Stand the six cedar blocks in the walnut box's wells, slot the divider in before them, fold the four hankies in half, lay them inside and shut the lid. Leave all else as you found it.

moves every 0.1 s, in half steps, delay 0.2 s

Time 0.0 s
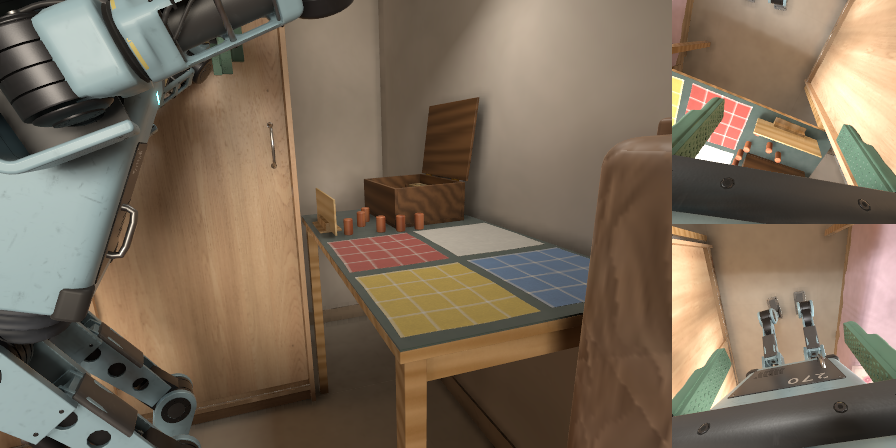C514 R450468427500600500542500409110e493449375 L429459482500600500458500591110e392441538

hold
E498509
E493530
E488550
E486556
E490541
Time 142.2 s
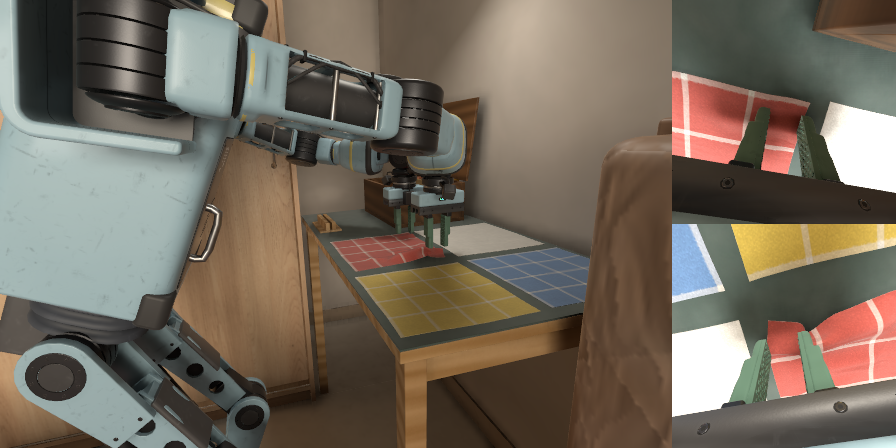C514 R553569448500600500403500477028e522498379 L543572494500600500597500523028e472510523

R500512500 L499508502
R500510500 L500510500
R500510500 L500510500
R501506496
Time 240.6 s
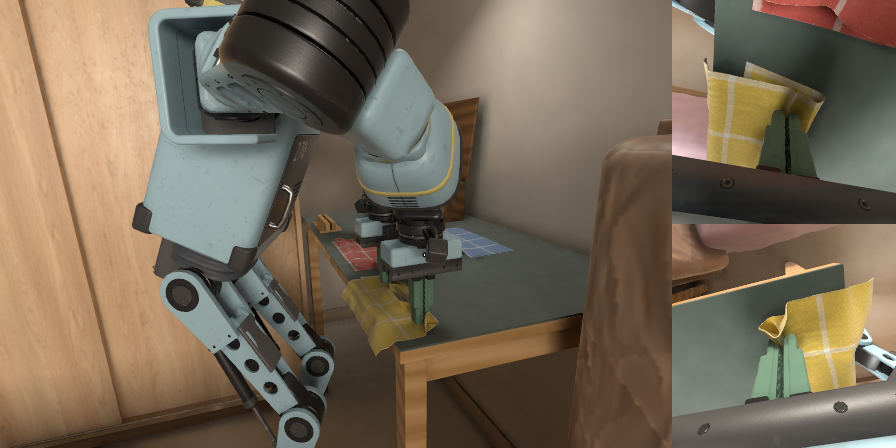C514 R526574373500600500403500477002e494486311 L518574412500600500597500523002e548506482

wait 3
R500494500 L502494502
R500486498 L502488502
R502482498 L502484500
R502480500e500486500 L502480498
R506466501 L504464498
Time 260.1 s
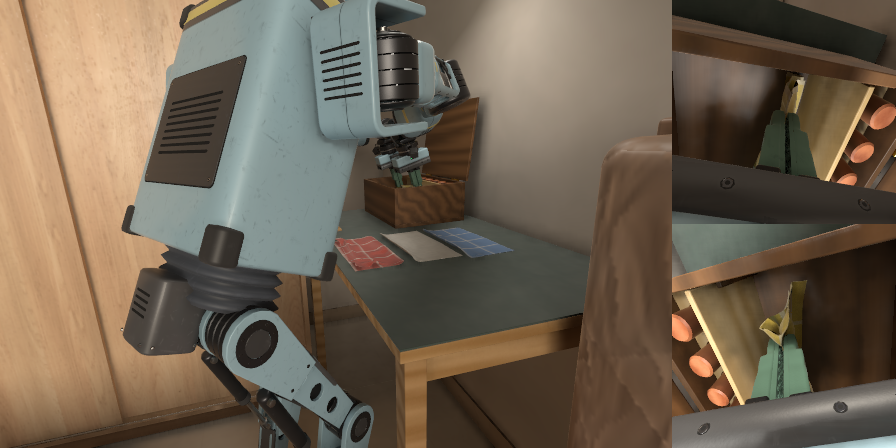C514 R563551539526596506406526477002e560479462 L554552578526596506594474522002e470494542

R474520495496500514500 L476520495496500514500
R476516495498500513500 L476518495498500513500
R479512496497500511500 L477514493498500513500
R478514494497500511500 L477512493498500513500
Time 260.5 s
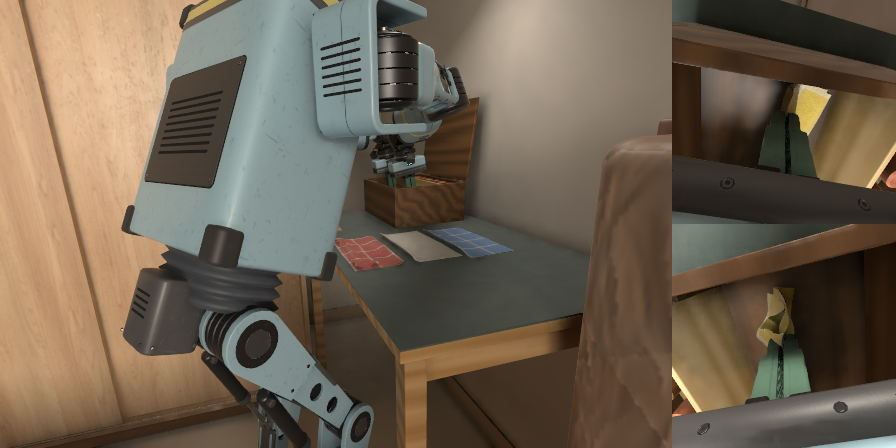C514 R557556537515599503404516477002e560483462 L548557577516599504596484523002e470496541

R476514495497500511500 L478512494495500512500
R479512496498500513500 L478514494495500512500
R479512496498500513500 L478514494497500511500
R481512495497500511500 L478514494499500510500e499498503
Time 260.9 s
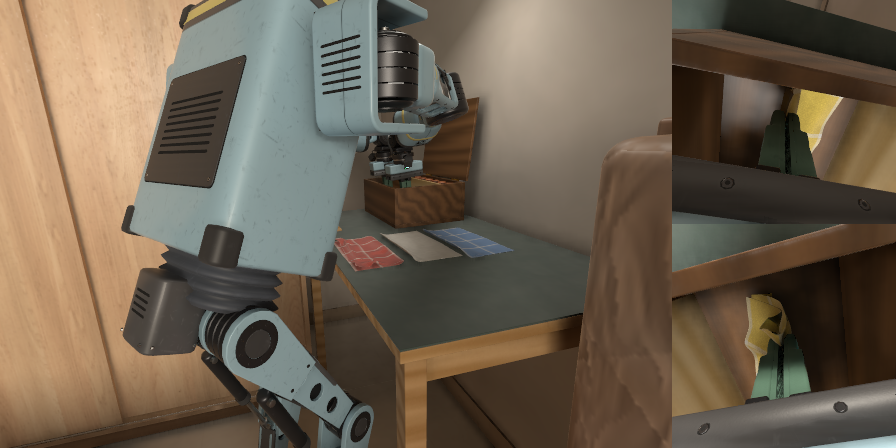C514 R552559536507600502403508477002e559486462 L543560575507600502597493523002e470496541

R486508496 L486508496500500507500
hold
hold
hold
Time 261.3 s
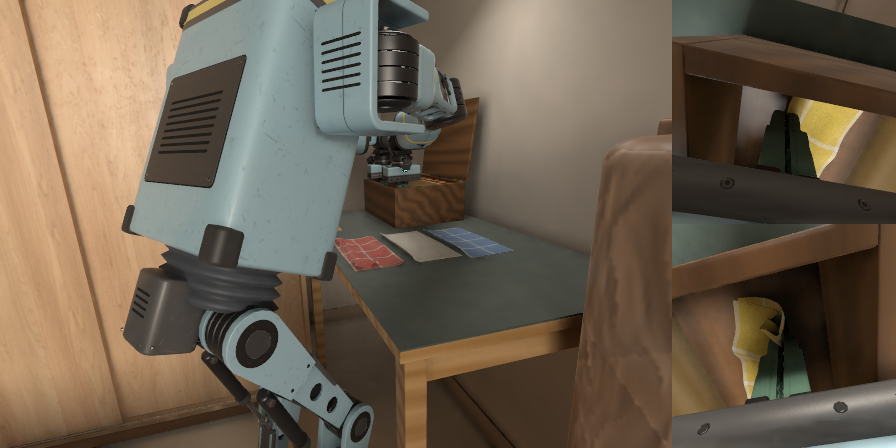C514 R548561536500600500403500476002e559488462 L539562574500600500597500523002e470496541

R515488503501500495500 L514486504500500493500
R529476506504500486500 L526472505504500486500
R537470508504500484500 L530462508504500484500
R537472508504500484500 L530464508504500484500
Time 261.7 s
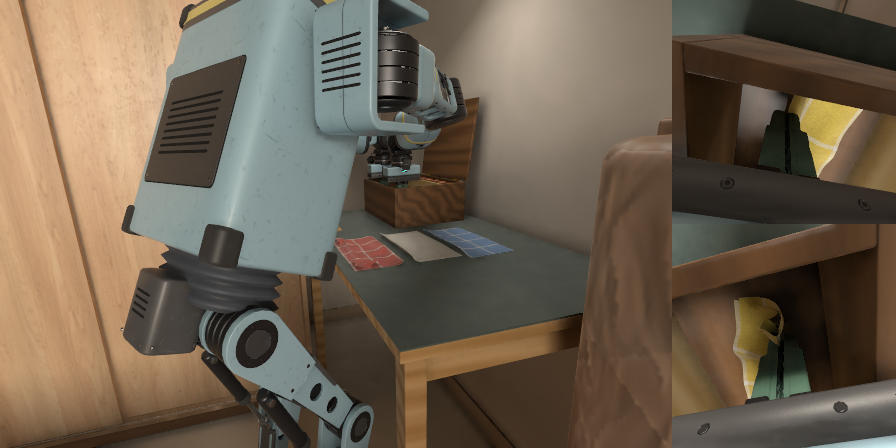C514 R549561536502600500403502476002e559487462 L540561574502600500597498523002e470496541

R536470509504500484500 L531464510503498482500
R533470509503500482500 L534464506503500482500
R533470509503500482500e497472502 L532464507504500484500
R531470510504500484500e497472502 L531464510504500484500
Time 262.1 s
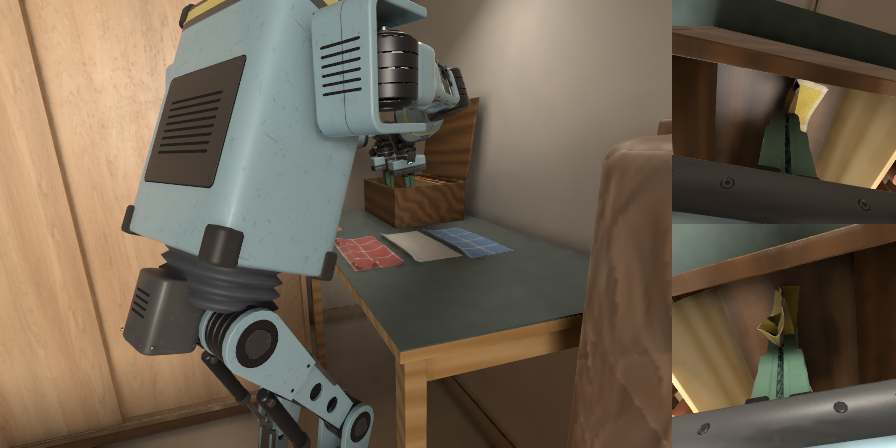C514 R557554538514599504404514477002e560482461 L547554576514599504596485523002e469493543

R533468509504500486500 L530464508503500485500
R534468506503500485500 L530462508503500485500
R534470506504500484500 L532464507505500485500
R529472506505500485500 L532466507505500485500
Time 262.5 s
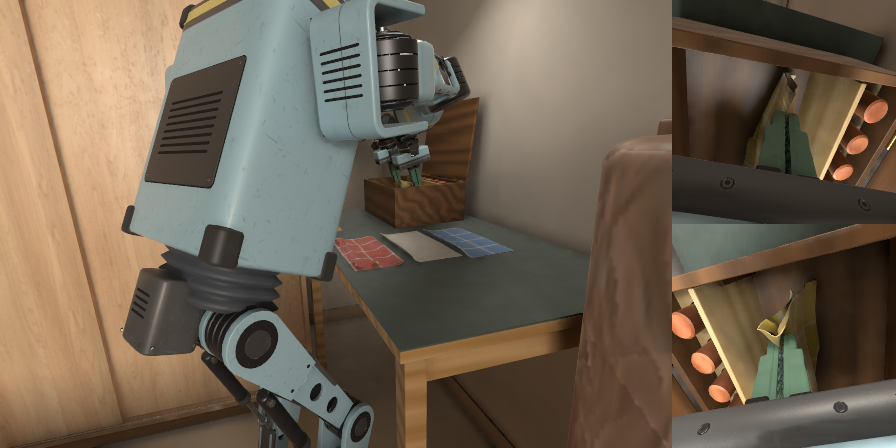C514 R564548540525597506406526477002e560477462 L553546578526596506594473522002e469491543

R524486505503500489500 L524480505503500489500
R515502503500500493500 L516498504500500493500
R511510503501500495500 L511506503501500495500
R510510506501500495500 L508506502501500495500
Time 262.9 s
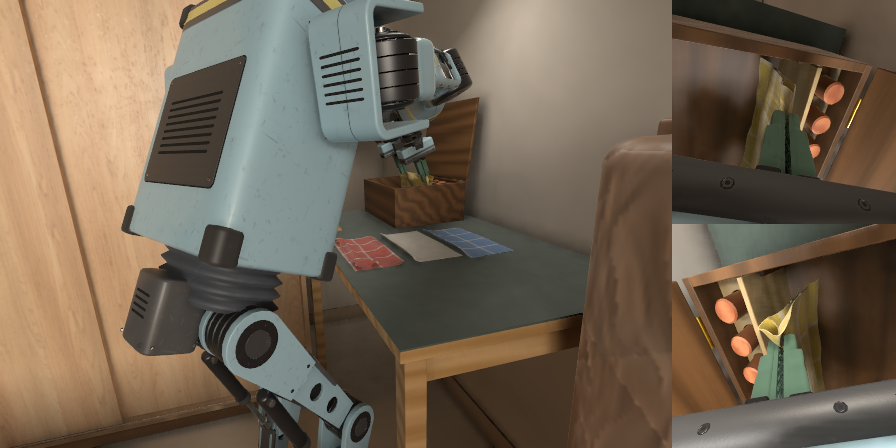C514 R571543541535593509409536478002e560474461 L560539579535593509591464521002e470489543

R506512503 L504508502
R503516501 L503514501
R503518501 L503516501
R500516500 L500516500
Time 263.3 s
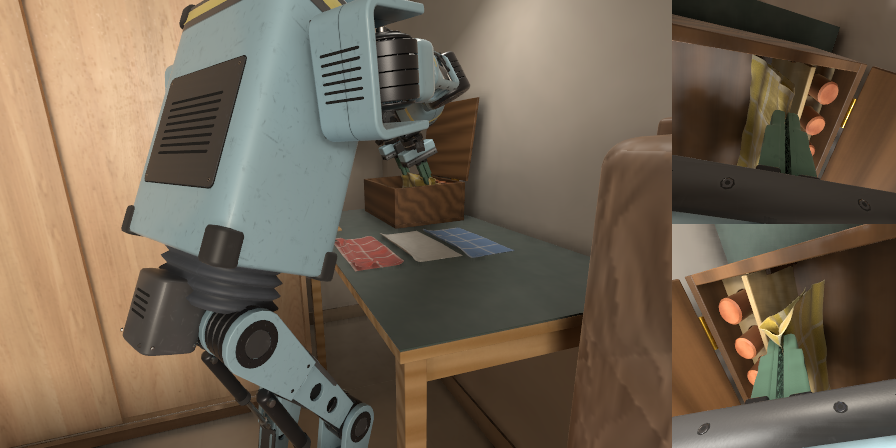C514 R572545541538592509411539478002e559475462 L561541580538592509590461521002e470490542

R490512499500500504500 L489512497500500504500
R482508497498500508500 L481510495498500508500
R478506494497500511500 L478508494497500511500
R478508494497500511500 L475506494497500511500
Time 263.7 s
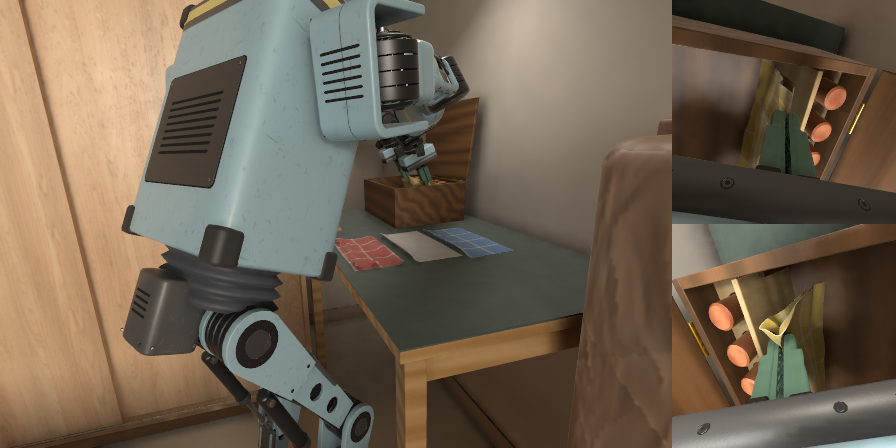C514 R572548541537592509410538478002e559477462 L561544579537593509590462521002e470492542

R478508494497500511500 L475506494497500511500
R476508495497500511500 L475510494497500511500
R476514495497500511500 L477516493495500512500
R478520494496500514500 L476524495496500514500e505498497
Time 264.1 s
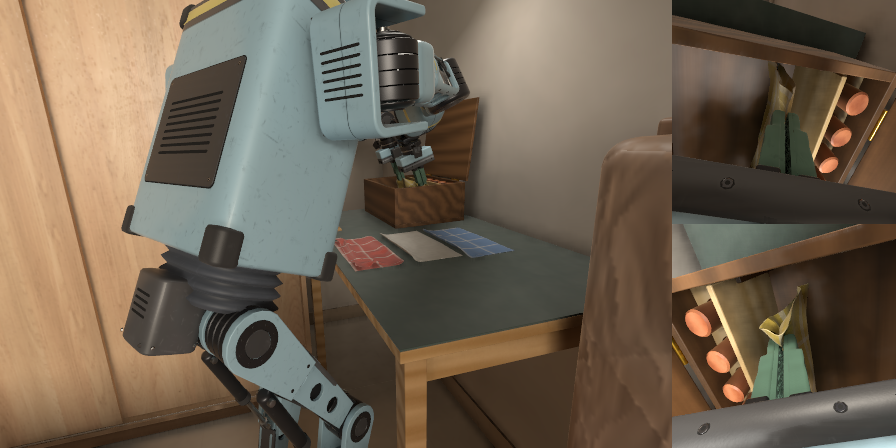C514 R567550540529595507407530478002e559478462 L556545578530595507593470522002e469492543

R478522494496500514500 L476528495496500514500
R478520494496500514500 L478526494496500514500
R476520495496500514500 L475526494496500514500
R476518495496500514500 L475524494497500515500
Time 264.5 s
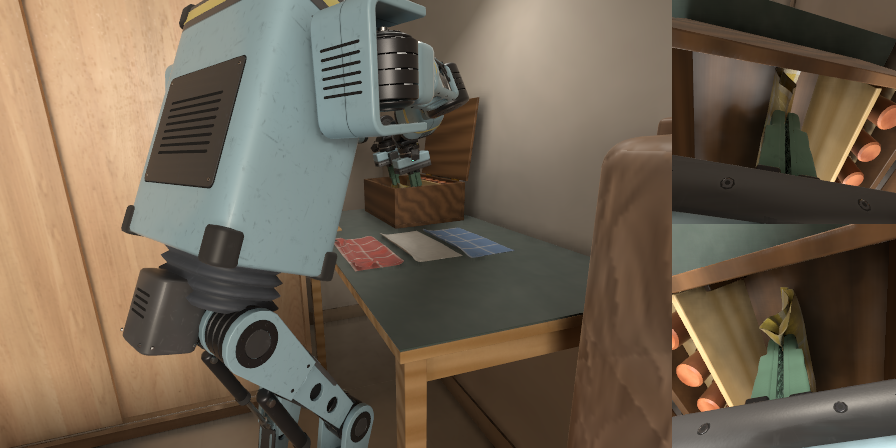C514 R562553539520598505405521477002e559481462 L551550577521598505595479523002e469492543

R478518494498500513500 L476526495498500513500
R481516495497500511500 L478524494497500511500
R483518494497500511500 L478524494497500511500
R481516495497500511500 L478522494497500511500
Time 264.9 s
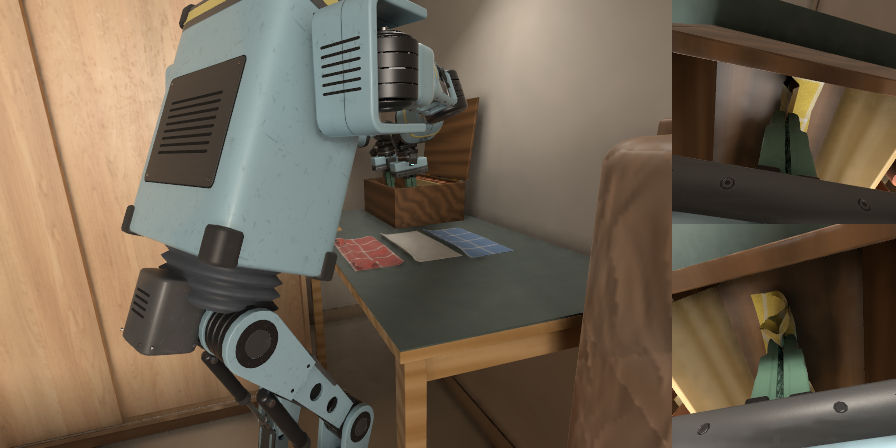C514 R557557538511599502403511477002e559484462 L546555576511599503597489523002e470494542

R481516495499500510500 L478522494497500511500
R481514495499500510500 L479520496497500511500
R488510495 L486512496
R496502498499500503500 L495504499
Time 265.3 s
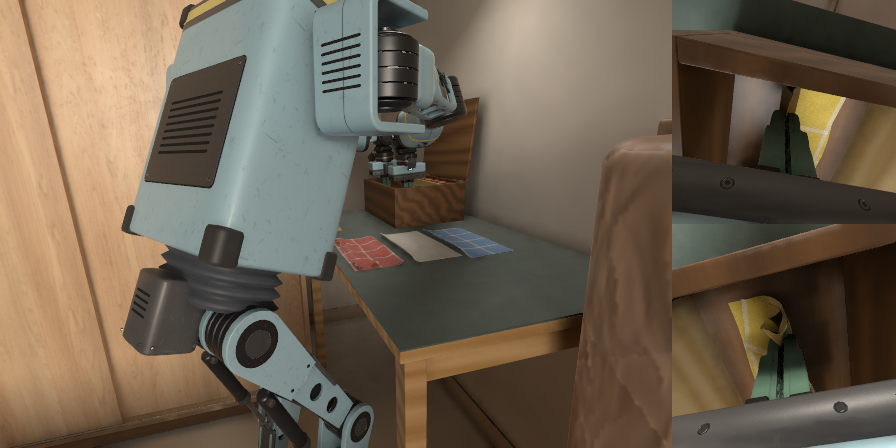C514 R553561537503600501403503476002e559487462 L541560575503600501597497523002e470496541

hold
hold
R498500501500500500514 L499500498500500500514
R496500500500500500511 L497500499500500500512
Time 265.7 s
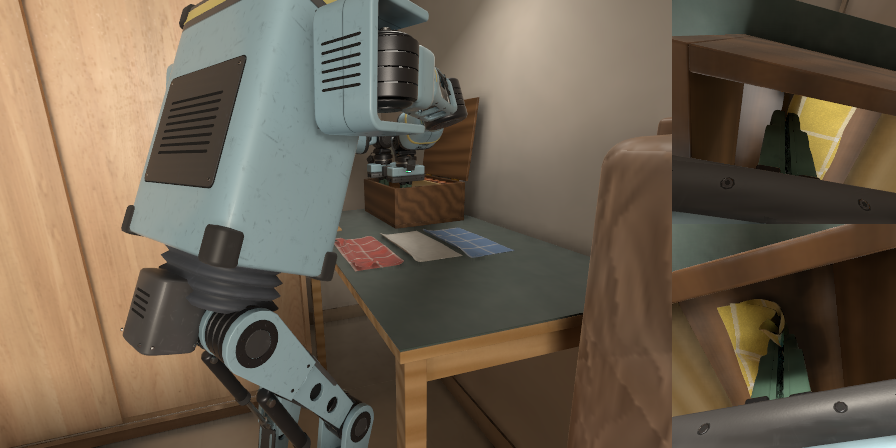C514 R552562536500600500403500476002e559488462 L539562574500600500597500523002e470497541

R493500500 L496500500
R493498500500500500507 L497500499500500500506
R495498499 L496500498
R494498497500500500508 L496500498500500500512
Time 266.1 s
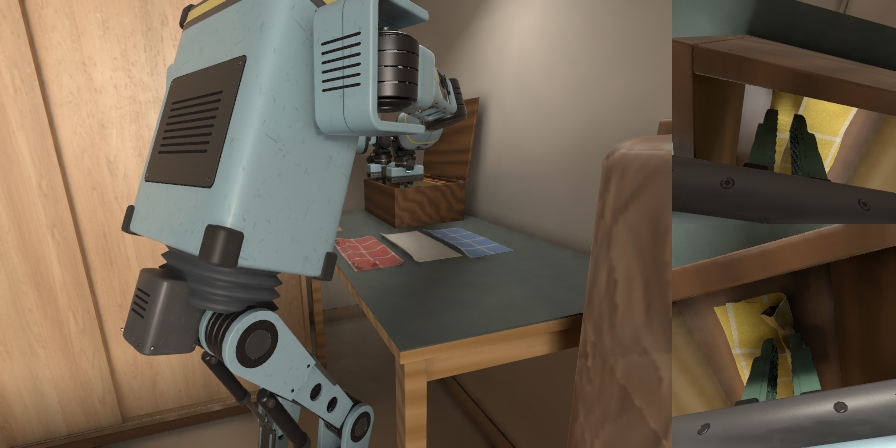C514 R551562536500600500403500476013e559488462 L539562574500600500597500523014e469497542

R494500497 L496500500
R493500500 L497500499
R496498500 L497498499
R498490501 L500492500
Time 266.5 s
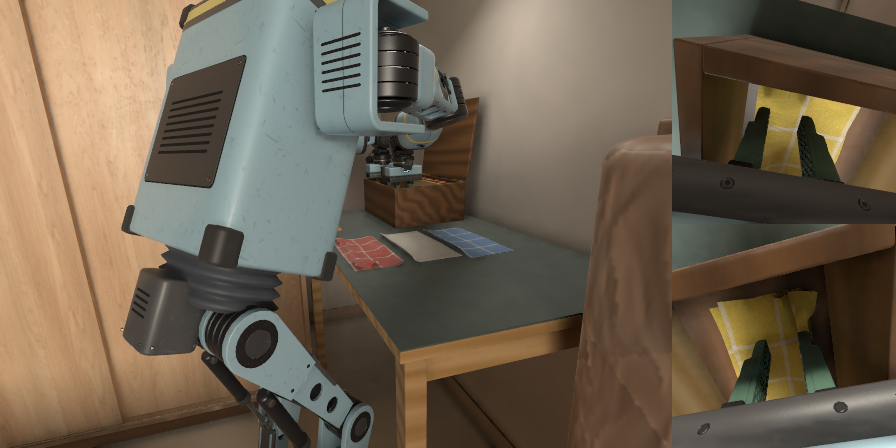C514 R550562536500600500403500476028e559488461 L538562574500600500597500523028e468497542

R503466501 L504468502
R504444500 L506444503
R506430499 L509432504
R504428500 L509430504
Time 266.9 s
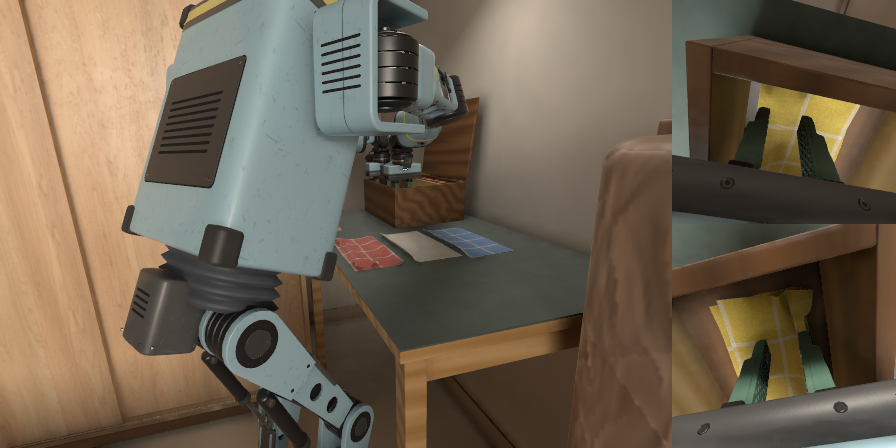C514 R549559536500600500403500476028e560486461 L538559574500600500597500523028e468496543

R506428499 L509430504
R506436499 L508434502e512458497
R504460500 L507460500
hold
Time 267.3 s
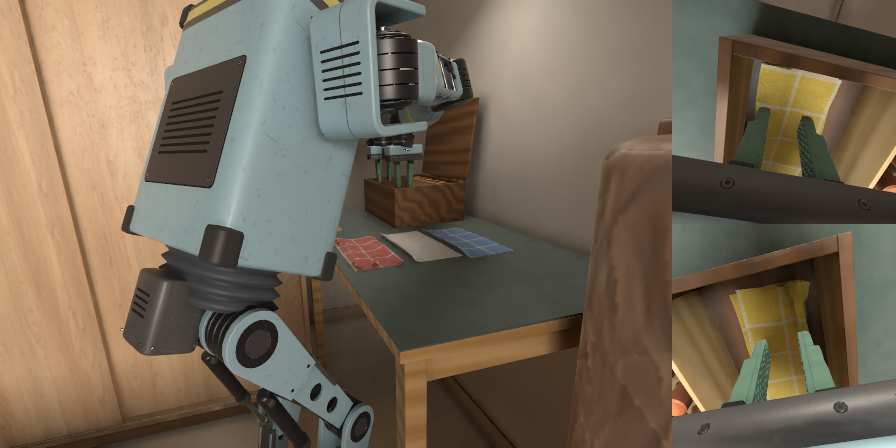C514 R550543536500600500403500476028e562477460 L540544575500600500597500523028e469488543

R500500500 L500502500
hold
hold
hold
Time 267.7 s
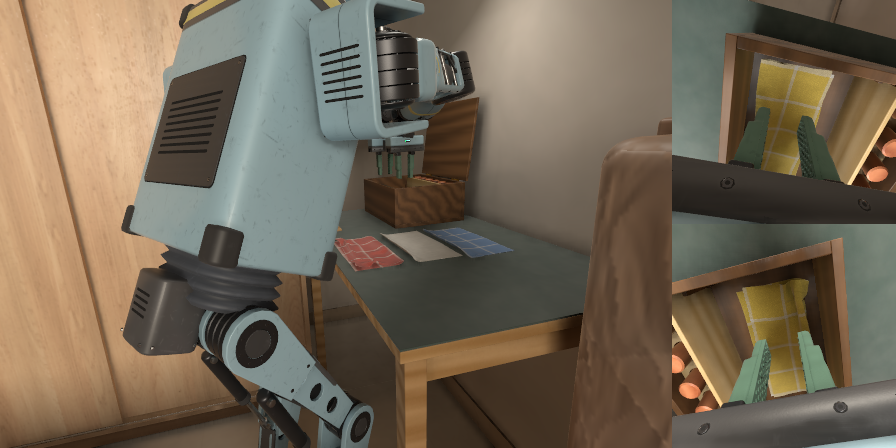C514 R551538536500600500403500476028e562474460 L541539575500600500597500523028e470485543

hold
hold
L499500498
hold
hold
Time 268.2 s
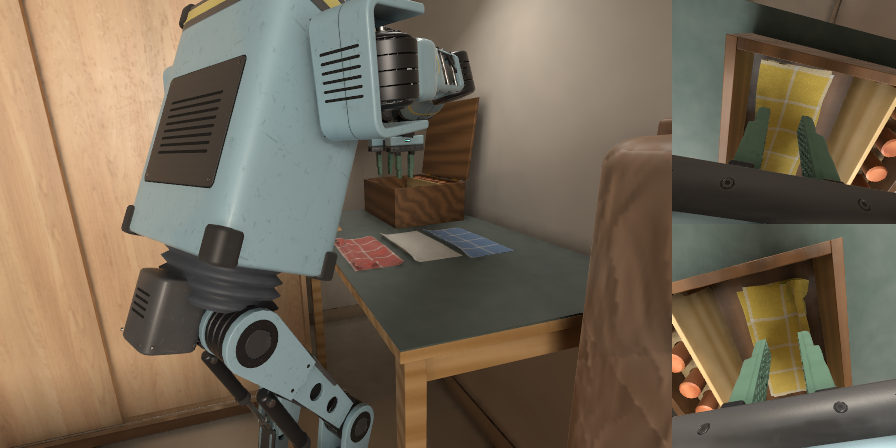C514 R551538536500600500403500476028e562474460 L541539575500600500597500523028e470485543

hold
R506500462500500500514 L507498464500500500514
R508498423 L515496426
R514496406 L517494407
R514496406 L516494405
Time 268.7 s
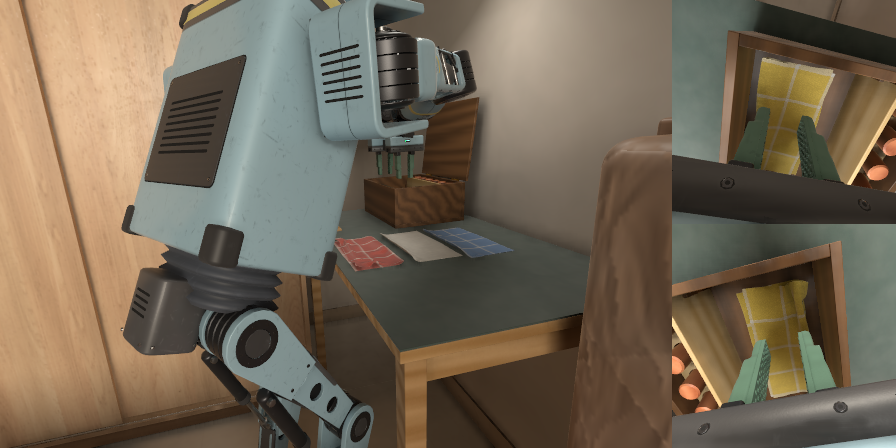C514 R551538533500600500403500476035e565474458 L541539572500600500597500523034e469485544

R514496409e560474428 L515498408
R514496409 L518498408
R515496408 L521496409
R514498406 L518498408
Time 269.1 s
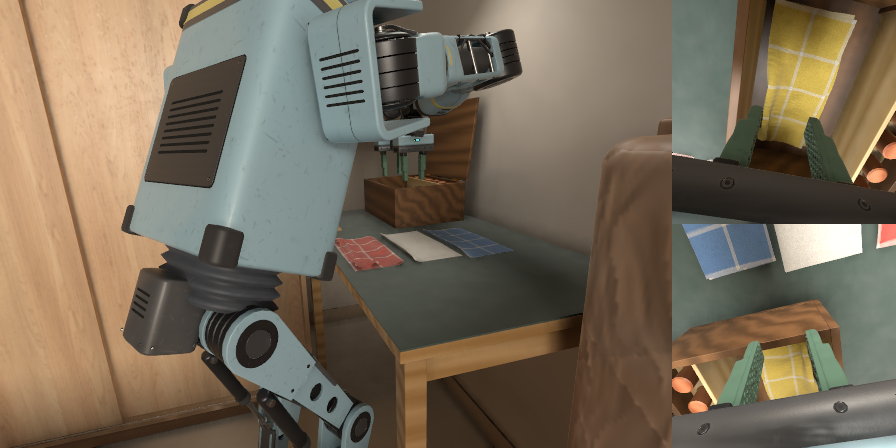C514 R554538513500600501403500476042e581468442 L544538552500600500597500523042e468487544

R508502403 L507504405e516502491
R500508401 L496512403
R494512402499500498500 L492514403499500498500
R492510403e521490432 L489512402
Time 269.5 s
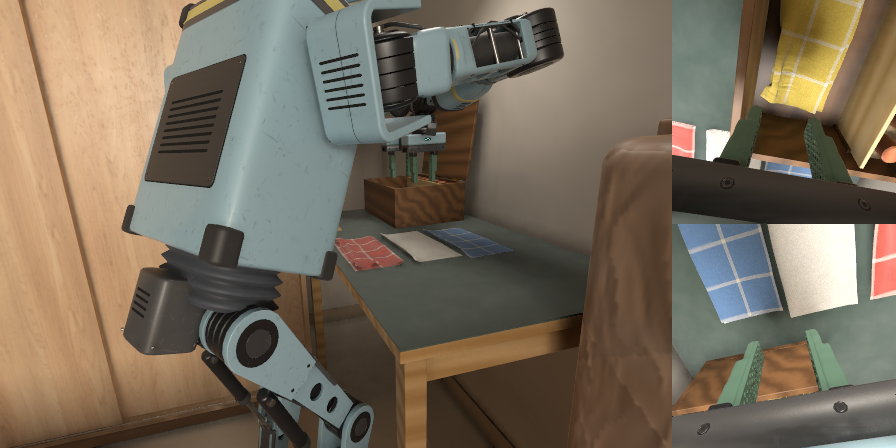C514 R557537493500600501403500476042e591466426 L548538532500600500597500523042e471488542

R493512405499500498500e520496431 L487512403
R490516408e518504432 L488514408500500500500
R477540421e512522458 L478540423500500500500
R465560437499500498500e506526487 L466558439501500497500
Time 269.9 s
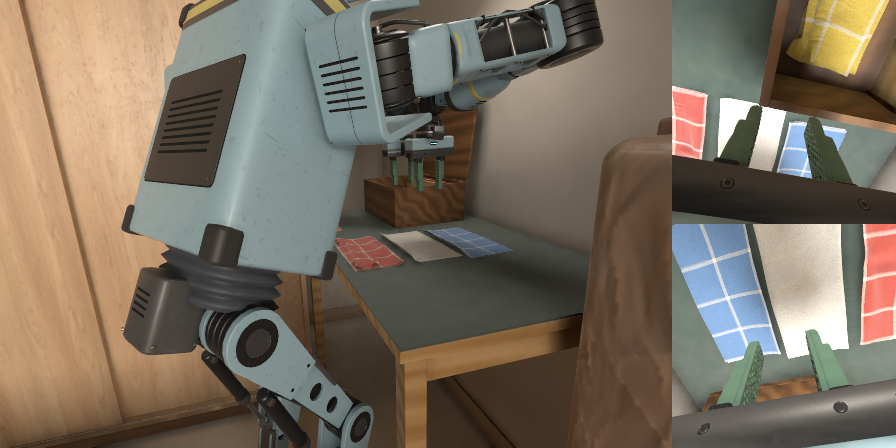C514 R555539473501600501403502476042e596465410 L546540511502600500597498523042e473490540

R458574444 L456576449
R458568448 L459568450
R458570444500500500500 L457574446499500498500
R463564448501500497500 L459566450
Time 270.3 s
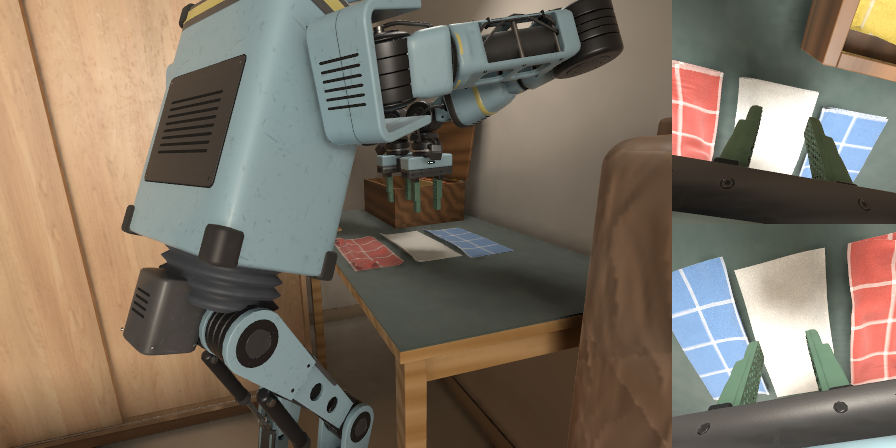C514 R549551458502600501403503476042e598470405 L539551497503600501597497524042e473497538

R474548467 L473548470
R488530488 L489528490
R496522498 L499520498
R499520498e500508507 L499518498
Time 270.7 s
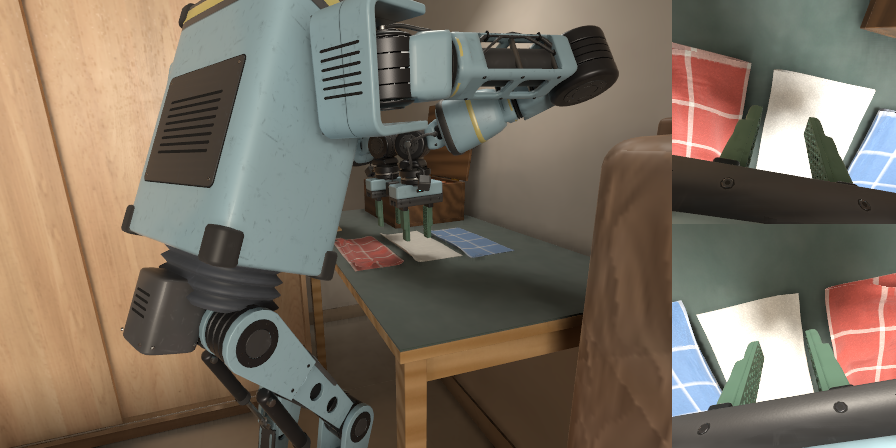C514 R541564447504600501403504476042e598481406 L531565487503600501597496524042e471506537

R499512498 L500512500
R500504500
hold
hold
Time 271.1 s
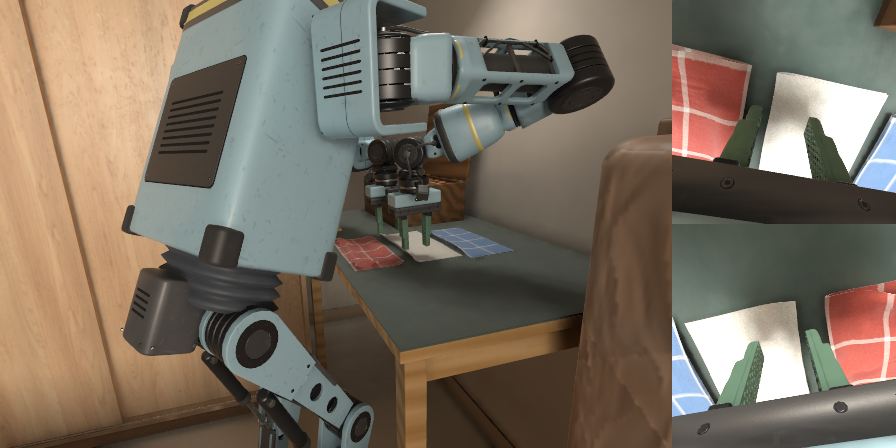C514 R540568447504600501403504476042e598483408 L531569487503600501597497523042e470509537

R500512500 L499512498
R498524501 L501524497e502504496
R498524501 L501524497
R500518500 L502516499
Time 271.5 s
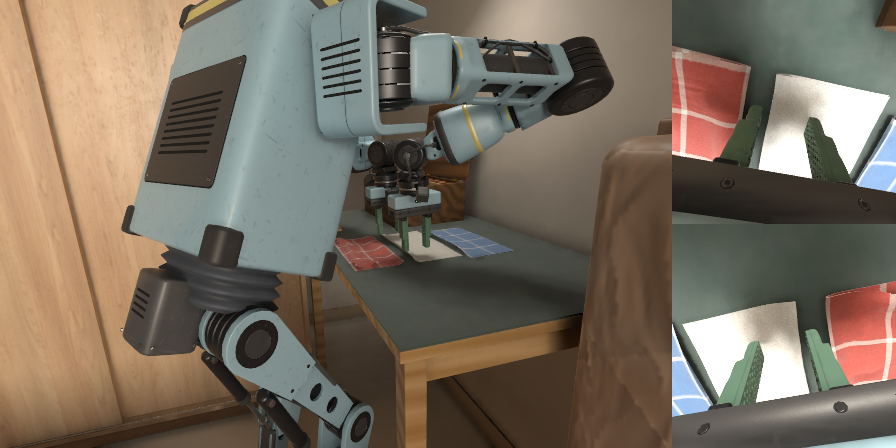C514 R540570447504600501403504476042e598484408 L531570487503600501597497524042e470509537

R500516500 L500516500
R500516500 L500516500
L500510500
R500504500500500500495 L500508500500500500495
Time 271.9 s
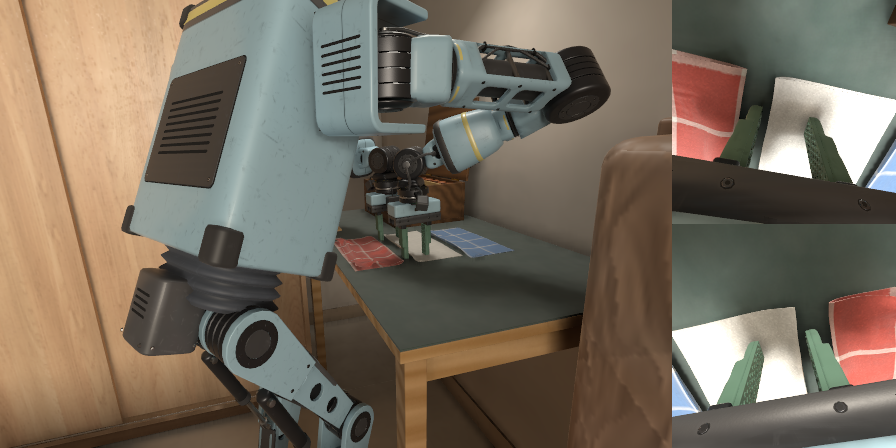C514 R540574447504600501403504476042e598487409 L531574487503600501597497523042e471510536

R503504501 L503508501
R505504501500500500495 L505508501499500498495
R508502502 L508506502
R510502501500500500494 L506506503502500499493
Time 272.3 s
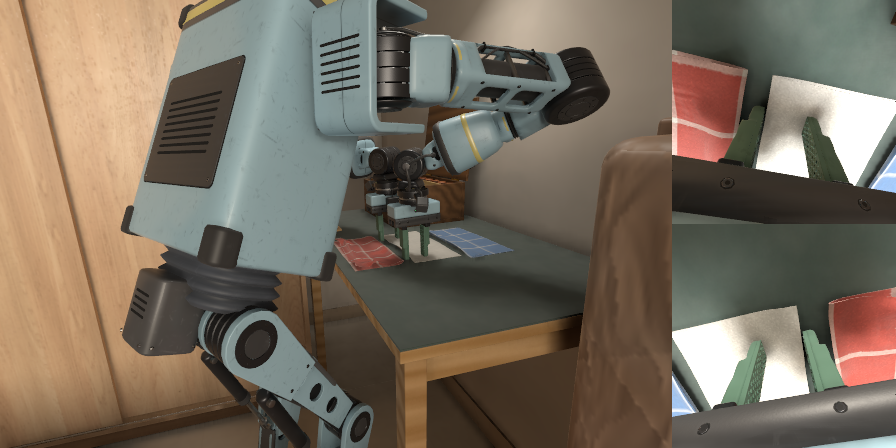C514 R540574447503600501403503476033e598487409 L531574487503600501597497523033e471511535

R508504502 L508506502502500499500
R507504500500502500496 L505506501500500500496
R507504500
R505504501500500500496 L504508502500500500496
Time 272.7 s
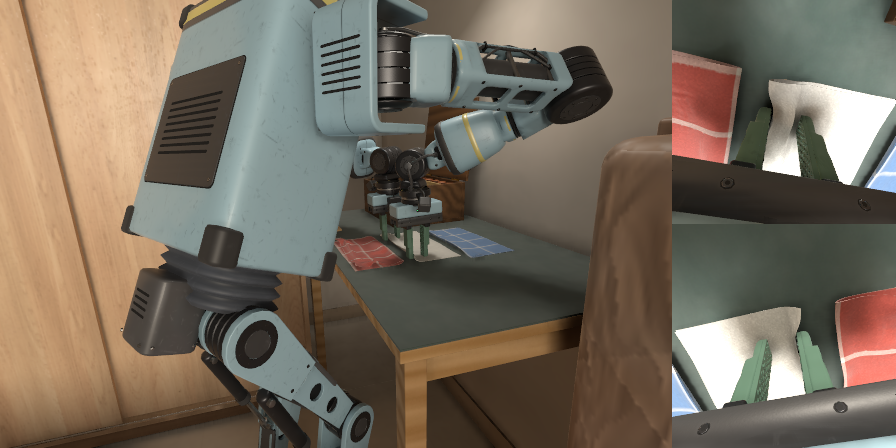C514 R542574447503600501403504476022e598487408 L532574487504600501597496523022e471510535

R507504500 L505508501
R505504501500500500494 L504508502500500500495
R507504500 L506508503
R507504500500500500497 L505508504499500503496
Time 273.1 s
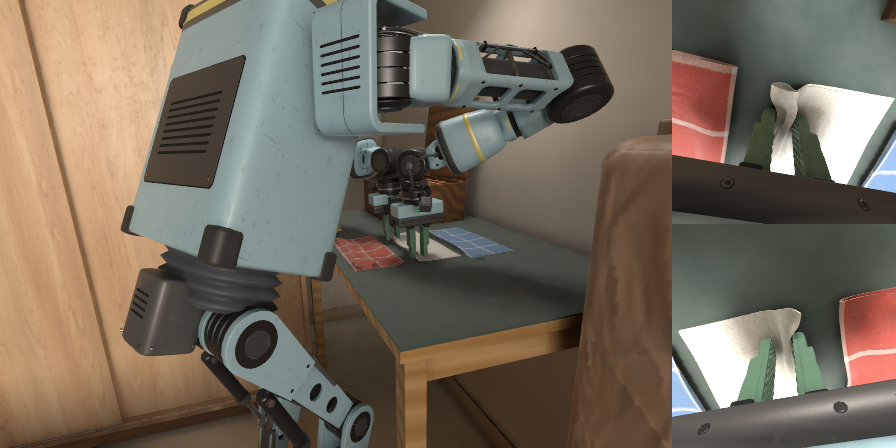C514 R542574448504600501403504476013e598487407 L533574487504600501597496523014e472510535

L506508503
R507506500498500501497 L505508501500500500497
R508506502 L506508503
R508506502 L504510502
